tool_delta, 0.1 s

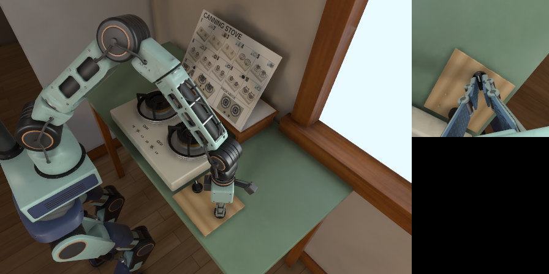R 51 854 451, 0 100 0, -6 0 -100, 11. Base. Camera 895, 1 75 66, 100 -1 0

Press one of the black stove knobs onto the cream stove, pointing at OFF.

R500500500500500500489 B500500500
